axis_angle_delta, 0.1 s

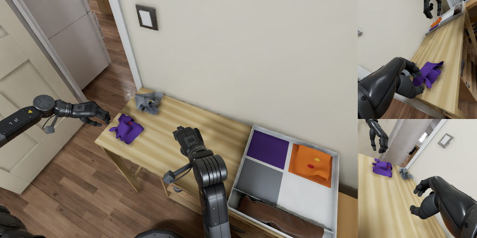R 469 54 994, 25 28 -93, 61 70 38, 33, tips 15 23 124, 24 71 125, 6 71 125, -10 40 66, -22 40 59. L 440 433 923, 23 -26 -94, -59 73 -35, 26, tips 15 -27 124, 24 -67 126, 6 -67 125, -10 -40 66, -21 -39 60. Base. Camera 182 -123 1613, 50 31 -81, 47 -88 -5

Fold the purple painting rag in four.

right position: 0.0 0.0 -0.1; rotation: 0.08 1.00 0.05 0.1; gripper: 3.3; thumb: 0.0 0.0 0.0; middle: 0.0 0.0 0.0; ring: 0.0 0.0 0.0; little: 0.0 0.0 0.0
left position: 0.2 0.2 -0.7; rotation: 0.04 0.04 -1.00 8.3; gripper: 2.6; thumb: 0.0 0.0 0.0; index: 0.0 0.0 0.0; middle: 0.0 0.0 0.0; ring: 0.0 0.0 0.0; little: 0.0 0.0 0.0
base: 0.0 0.0 0.0
